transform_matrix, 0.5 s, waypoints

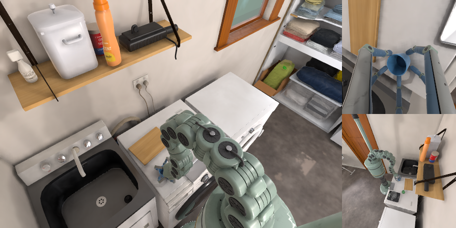R 455 -7 923, 44 -1 -90, -72 60 -35, 71, tips 0 -41 192, 40 -13 192, 25 34 191, -25 34 191, -40 -13 192. Camera 76 288 2060, 48 -42 -77, -64 -77 3
matrix: -0.541 -0.719 0.436 0.455 -0.801 0.599 -0.006 -0.007 -0.257 -0.352 -0.900 0.923; gripper: 0.071; thumb: 0.000 -0.041 0.192; index: 0.040 -0.013 0.192; middle: 0.025 0.034 0.191; ring: -0.025 0.034 0.191; little: -0.040 -0.013 0.192

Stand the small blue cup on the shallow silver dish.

matrix: -0.541 -0.719 0.436 0.455 -0.801 0.599 -0.006 -0.006 -0.257 -0.352 -0.900 0.924; gripper: 0.046; thumb: 0.000 -0.034 0.191; index: 0.029 -0.009 0.191; middle: 0.021 0.029 0.191; ring: -0.018 0.026 0.191; little: -0.032 -0.010 0.192
